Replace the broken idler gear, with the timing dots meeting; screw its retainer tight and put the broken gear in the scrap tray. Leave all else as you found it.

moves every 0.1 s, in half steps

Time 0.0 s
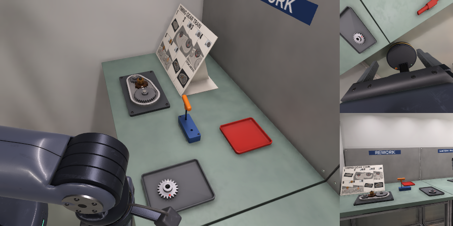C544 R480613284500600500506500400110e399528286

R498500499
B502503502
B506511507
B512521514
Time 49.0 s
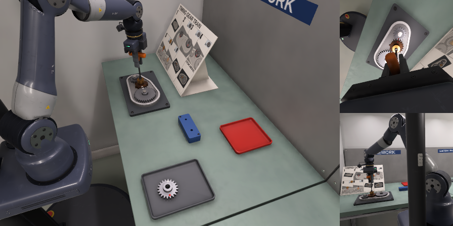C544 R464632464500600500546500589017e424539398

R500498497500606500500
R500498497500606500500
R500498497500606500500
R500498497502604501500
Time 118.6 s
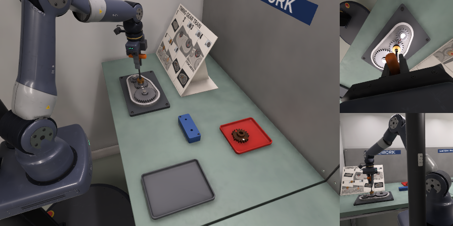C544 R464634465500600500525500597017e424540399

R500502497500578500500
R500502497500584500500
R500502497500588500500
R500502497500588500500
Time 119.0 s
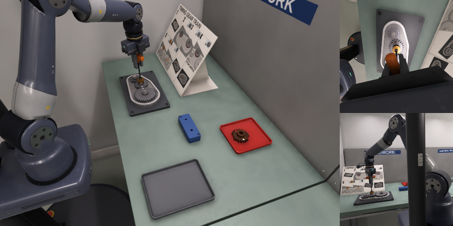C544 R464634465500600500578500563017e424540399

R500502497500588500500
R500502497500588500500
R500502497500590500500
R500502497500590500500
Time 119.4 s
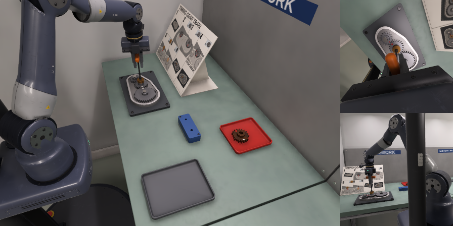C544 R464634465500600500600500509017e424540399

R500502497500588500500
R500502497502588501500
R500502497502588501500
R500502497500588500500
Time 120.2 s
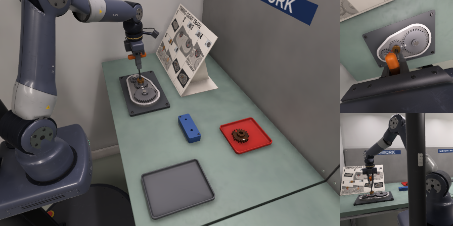C544 R464634464500600500532500405017e424540399

R500502497502590501500
R500502497502588501500
R500502497500588500500
R498502499500588500500
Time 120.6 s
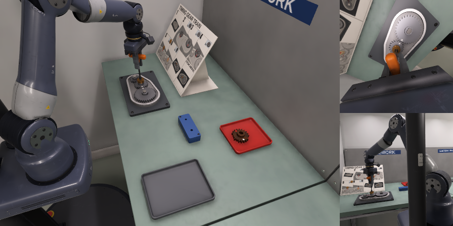C544 R464634464500600500465500406017e424540399

R500502497500586500500
R500502497500588500500
R500502497502588501500
R500502497500588500500
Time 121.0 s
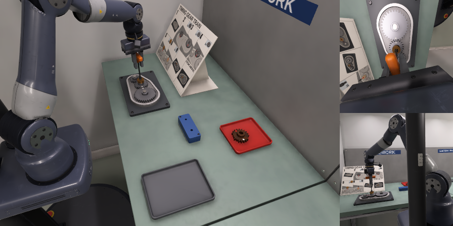C544 R464634464500600500411500455017e424540398

R498500499500586500500
R498500499500580500500
R500502497500564500500
R500502497502550501500
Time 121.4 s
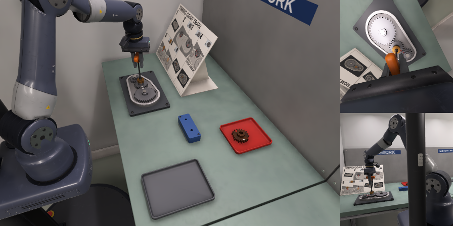C544 R464634464500600500401500512017e424540399

R500502497502536501500
R498502499500524500500
R498502499500512500500
R500502497500504500500
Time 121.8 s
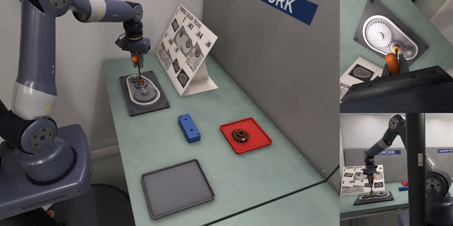C544 R464634464500600500405500531017e424540399

hold
hold
R500498497500496500500
R500494497500494500500
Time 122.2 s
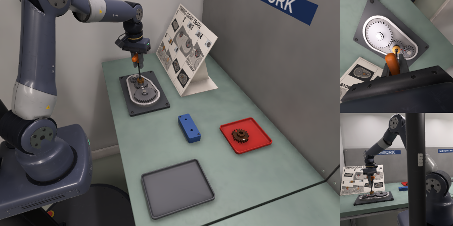C544 R464634464500600500405500531017e424540398

R500488497500492500500
R500486497500492500500
R500490497500488500500
R500496500500482500500
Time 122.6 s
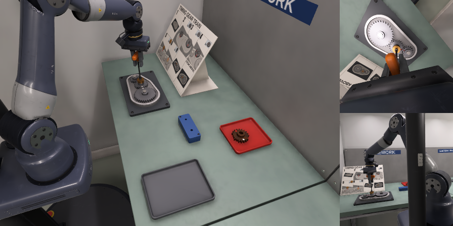C544 R464632464500600500403500523017e424539398

R500498500500468500500
R500500497500452500500
R500498497502434501500
R500498497502420501500
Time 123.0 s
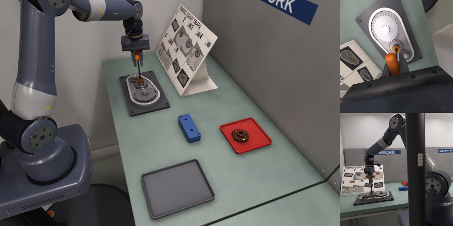C544 R464632464500600500402500481017e424539398

R500498497500408500500
R500498497500400500500
R500498497500398500500
R500498497500396500500
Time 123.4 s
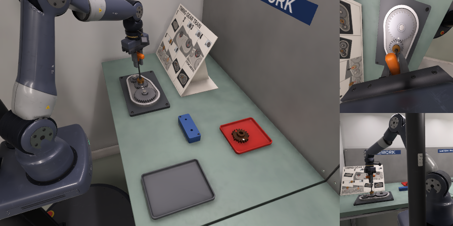C544 R464632464500600500442500419017e424539398

R500498497500396500500
R501498498500396500500
R500500497500394500500
R498500499500394500500
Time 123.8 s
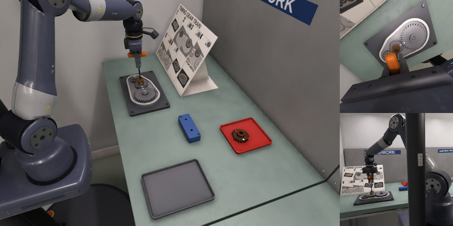C544 R464633464500600500519500402017e424539398

R498498499500396500500
R500498497500396500500
R500498497500396500500
R500498497500398500500
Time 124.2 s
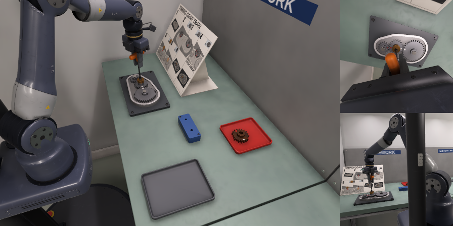C544 R464633464500600500577500436017e424539398

R500498497500396500500
R500498497500394500500
R498498499500396500500
R498498499500394500500
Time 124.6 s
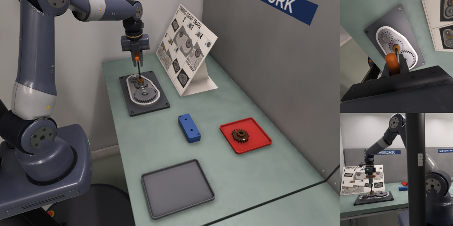C544 R464632464500600500599500511017e424539398

R500498497500396500500
R500498497500396500500
R500498497500396500500
R500498497500396500500
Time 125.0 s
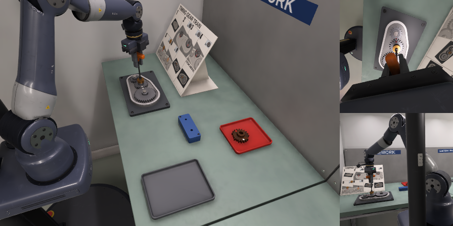C544 R464632464500600500553500585017e424539398

R501498498500398500500
R501498498500406500500
R500500497500424500500
R498500499500442500500
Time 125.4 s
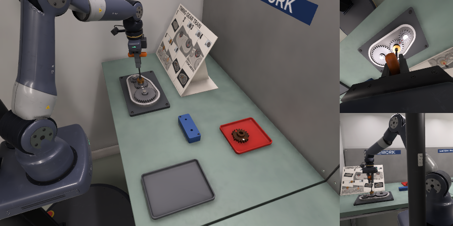C544 R464633464500600500492500600017e424539398

R498498499500458500500
R500498497502472501500
R500498497502486501500
R500498497500494500500
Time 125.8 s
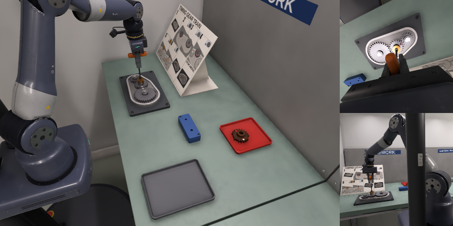C544 R464633464500600500474500597017e424539398

hold
hold
hold
R500502497
R500506497
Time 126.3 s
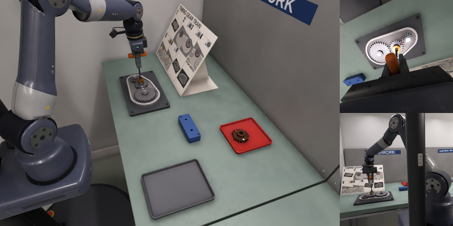C544 R464633464500600500473500596017e424540398

R500506497
R500506497
R500504497500506500500
R500500497500516500500
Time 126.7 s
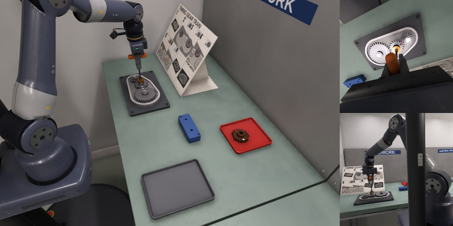C544 R464634464500600500476500597017e424540398

R500500497500530500500
R500500497500544500500
R500500497498562499500
R500500497498576499500
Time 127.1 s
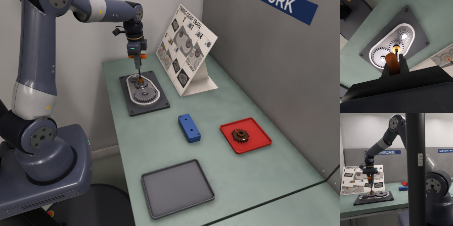C544 R464634465500600500516500599017e424540398

R500500497500586500500
R500500497500594500500
R500500497500598500500
R500500497500596500500
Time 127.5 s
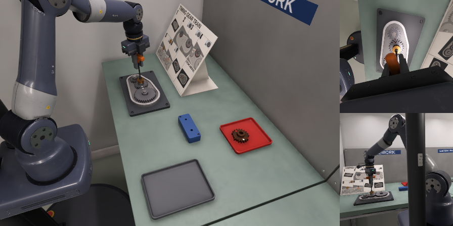C544 R464634465500600500577500564017e424540398

R500500497500598500500
R500500497500598500500
R500500497500598500500
R500500497499600502500
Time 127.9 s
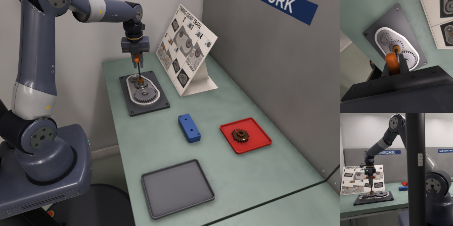C544 R464634464500600500600500495017e424540398

R500500497499598502500
R500500497500598500500
R500500497500598500500
R500500497500598500500
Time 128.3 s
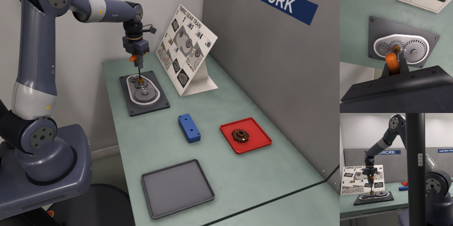C544 R464634464500600500569500428017e424540398

R500500497500598500500
R500498497500598500500
R500498497500600500500
R500500497500600500500
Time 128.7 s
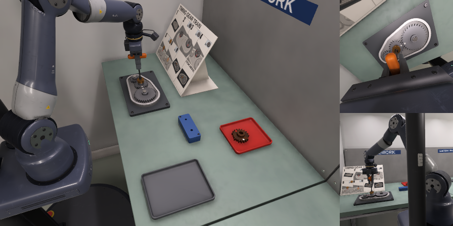C544 R464634464500600500511500401017e424540398

R500500497500598500500
R500500497500600500500
R500500497500600500500
R500500497500598500500
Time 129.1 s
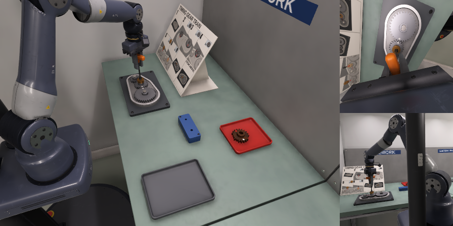C544 R464635464500600500440500420017e424540399

R500500497500598500500
R500500497500598500500
R500500497500596500500
R500500497500590500500
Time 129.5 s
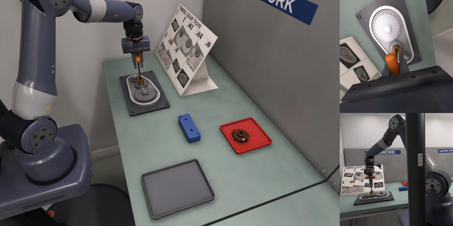C544 R464635464500600500401500489017e424540399

R498500499500574500500
R498500499500556500500
R498500499500538500500
R500500497500526500500
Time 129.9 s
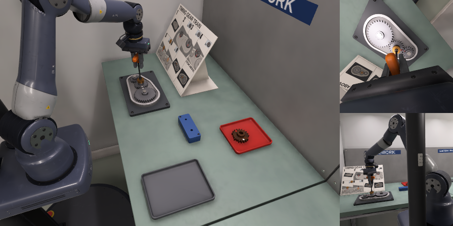C544 R464635464500600500403500525017e424540399

R500500497500514500500
R500500497500506500500
hold
hold
R500496497500496500500
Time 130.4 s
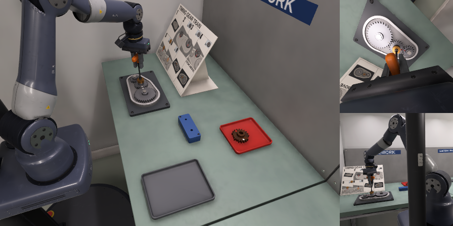C544 R464635464500600500405500532017e424540399

R500492497500494500500
R500488497500494500500
R500486497502492501500
R500492497502488501500
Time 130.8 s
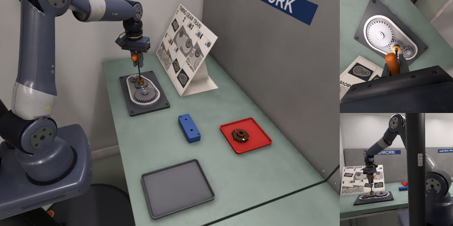C544 R464633464500600500404500527017e424539398

R500496500500482500500
R500498500500468500500
R500500497500454500500
R501498496500436500500
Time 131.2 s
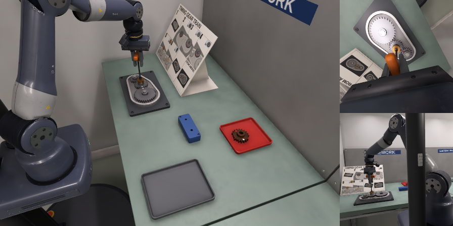C544 R464633464500600500400500503017e424540398

R500498497500418500500
R498498499500406500500
R498498499500398500500
R500498497502396501500
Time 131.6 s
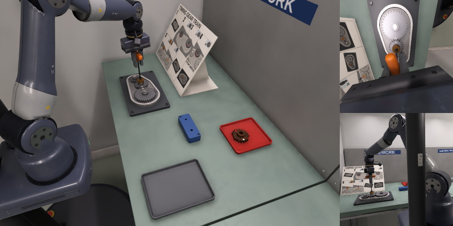C544 R464633464500600499415500447017e424540398

R500498497502396501500
R500498497500396500500
R500498497500394500500
R500500497500396500500
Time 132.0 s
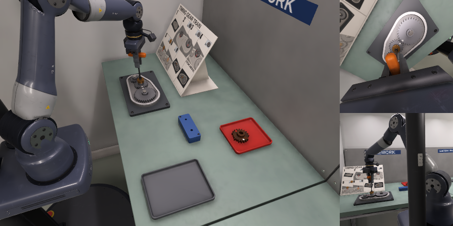C544 R464633464500600500489500401017e424539398

R500498497500398500500
R498498499500396500500
R500498500500394500500
R501498498500396500500
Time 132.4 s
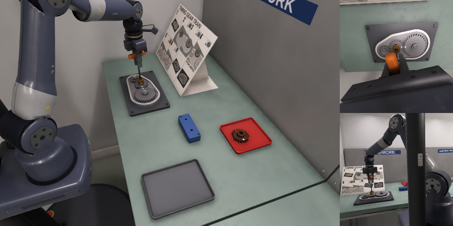C544 R464633465500600500563500422017e424540398

R500498497500396500500
R500498497500396500500
R500498497500396500500
R500498497500394500500
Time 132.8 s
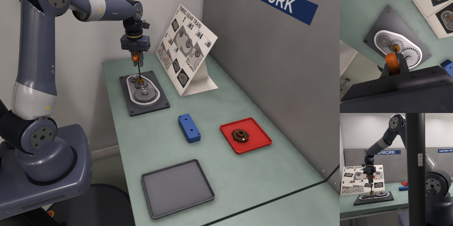C544 R464633465500600500598500481017e424539398

R500498497500396500500
R500498497500394500500
R500498497500394500500
R500500497500394500500
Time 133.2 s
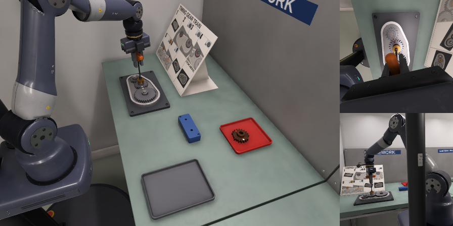C544 R464633464500600500582500557017e424539398

R498500499500396500500
R498498499500400500500
R500498497502406501500
R500498497502424501500
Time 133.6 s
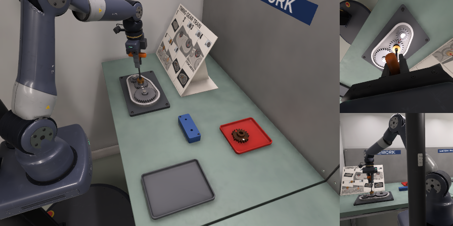C544 R464633465500600500518500598017e424539398

R500498497500442500500
R498498499500458500500
R500498497500472500500
R500498497500484500500
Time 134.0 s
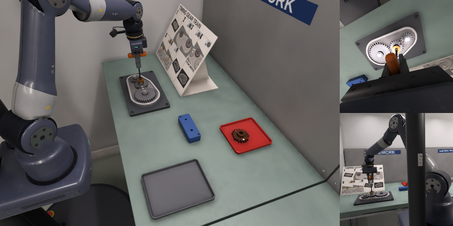C544 R464633464500600500476500597017e424539398

hold
R500498497500498500500
R500498497
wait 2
R500502497
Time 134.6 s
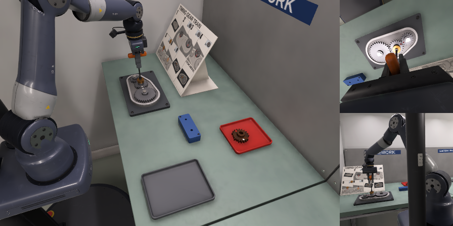C544 R464633464500600500473500596017e424539398

R500506497
R500508497
R500506497
R500502497500506500500
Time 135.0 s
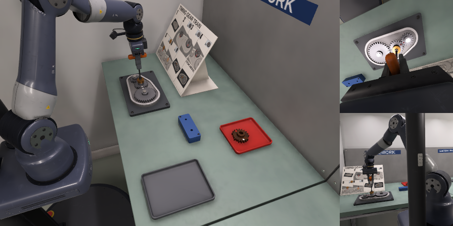C544 R464635464500600500473500596017e424540399

R500500497500516500500
R500500497500530500500
R500500497500546500500
R500500497500562500500
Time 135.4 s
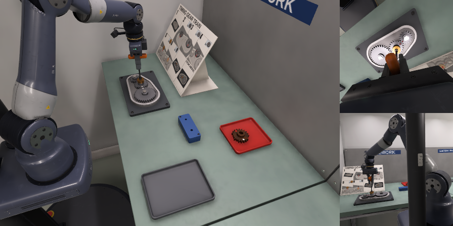C544 R464635464500600500495500600017e424540398

R500500497498576499500
R500500497498586499500
R500500497500594500500
R500500497500598500500
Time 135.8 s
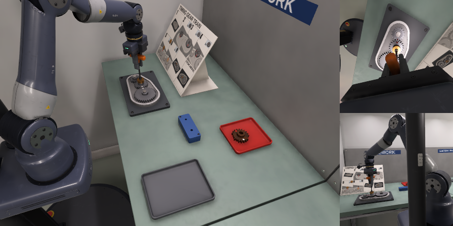C544 R464635464500600500556500583017e424540398

R500500497500598500500
R500500497500596500500
R500500497500598500500
R500500497499600502500
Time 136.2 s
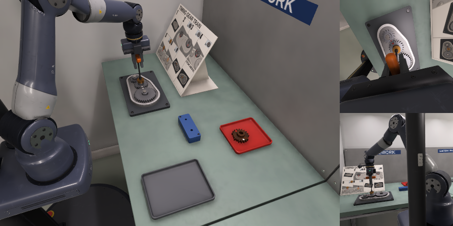C544 R464635464500600500595500532017e424540398

R500500497499600502500
R500500497500598500500
R500500497500598500500
R500500497500600500500
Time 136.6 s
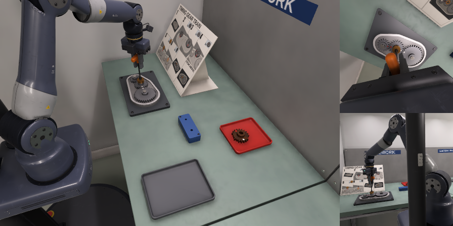C544 R464635464500600500587500450017e424540399

R500500497500598500500
R500500497500596500500
R500500497500598500500
R500500497500598500500
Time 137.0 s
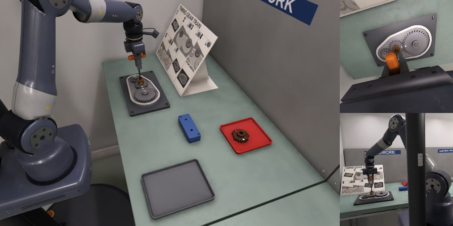C544 R464635464500600500530500405017e424540399

R500500497500600500500
R500500497500598500500
R500498497500596500500
R500498497500598500500
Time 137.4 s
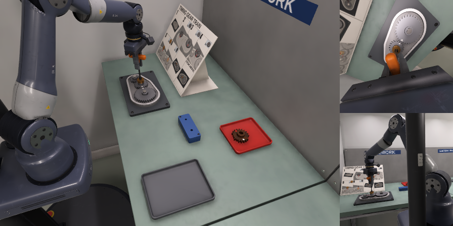C544 R464635464500600500465500406017e424540399

R500498497500600500500
R500498497500600500500
R500498497500596500500
R500498497500594500500
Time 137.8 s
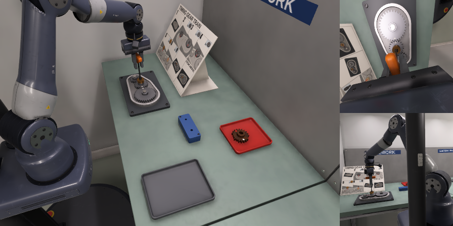C544 R464635464500600500407500464017e424540399

R500498497500586500500
R500500497500572500500
R500500497500556500500
R500500497500538500500
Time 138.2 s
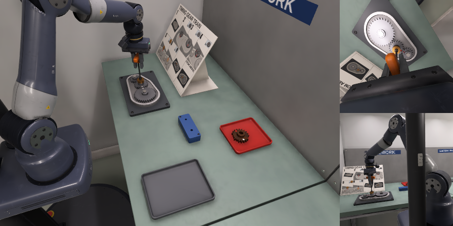C544 R464635464500600500402500519017e425540399

R500500497498526499500
R498500499498514499500
R500500497500506500500
hold
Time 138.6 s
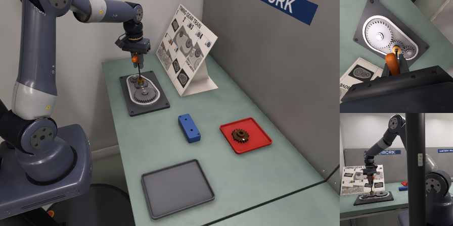C544 R464635464500600500405500532017e424540399

hold
hold
R498496499500498500500
R498492499500494500500
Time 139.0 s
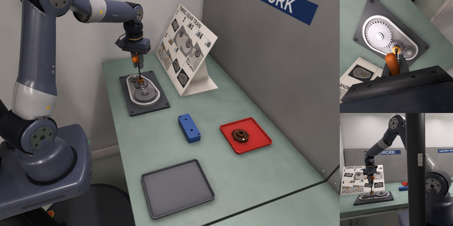C544 R464635464500600500405500531017e424540399

R500488497500492500500
R500486497500492500500
R500492497500490500500
R500496500500482500500
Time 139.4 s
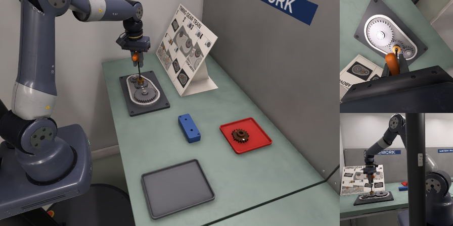C544 R464633464500600500403500523017e424539398

R500498500500468500500
R500498497500452500500
R500498497502436501500
R500498497502420501500
